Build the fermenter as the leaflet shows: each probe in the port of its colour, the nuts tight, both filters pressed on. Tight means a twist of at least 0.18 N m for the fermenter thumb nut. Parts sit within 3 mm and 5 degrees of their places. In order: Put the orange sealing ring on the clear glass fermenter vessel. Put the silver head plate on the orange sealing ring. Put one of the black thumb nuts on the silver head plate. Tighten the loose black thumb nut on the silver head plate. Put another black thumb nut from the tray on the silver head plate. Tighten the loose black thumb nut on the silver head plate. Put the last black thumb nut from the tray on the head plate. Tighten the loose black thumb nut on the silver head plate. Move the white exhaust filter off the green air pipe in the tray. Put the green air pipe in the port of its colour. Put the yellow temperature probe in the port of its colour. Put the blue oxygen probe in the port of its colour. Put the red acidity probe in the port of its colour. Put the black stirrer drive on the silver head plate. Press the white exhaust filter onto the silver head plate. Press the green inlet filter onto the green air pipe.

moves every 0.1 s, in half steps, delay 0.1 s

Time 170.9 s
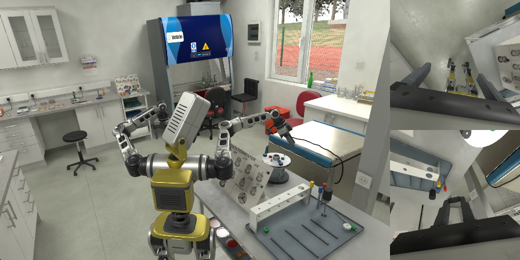C523 R634666569551583478540500592026e536636571 L444659603500600500599500484110e382635582

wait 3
B500500505
B500500515
B500500528
R498498503 L497500501 B500500539
B500500550
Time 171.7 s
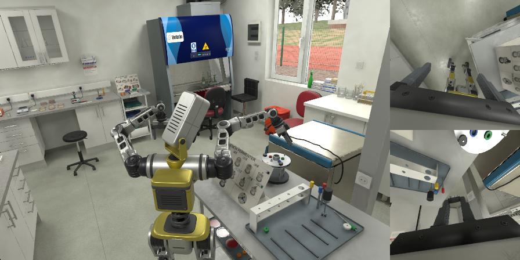C523 R630666579552583481534500594026e531636576 L438659602500600500599500489110e376635575

R499500502 B500500559
L498500499 B500500566
R499500501 B500500572
L499500499 B500500577
R499500501 B500500579
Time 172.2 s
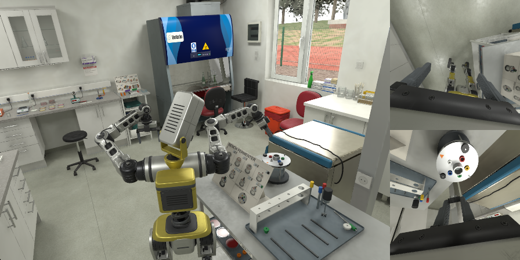C523 R606666615556583494511500599026e509636589 L414659592500600500599500513110e359635550

B500500580
B500500579
B500500575
B500500570
B500500564
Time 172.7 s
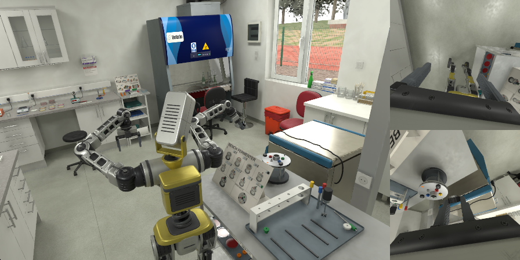C523 R566666649555583509483500598026e482636597 L389659572500600500591500541110e349635517

B500500556
R502500499 B500500546
B500500535
R504500499 L501500502 B500500523
B500500511
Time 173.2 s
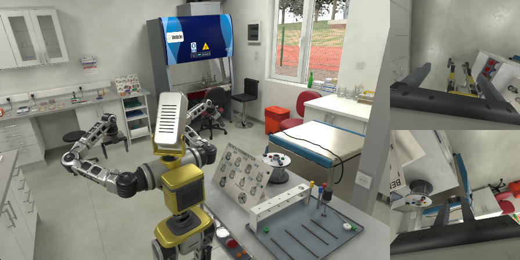C523 R538666664553583519466500594026e466636598 L376659557500600500583500556110e347635498

R504500499 L503500503 B504500503
L502500502 B512500500
B523500499
B534500499
R497502503 B543500500
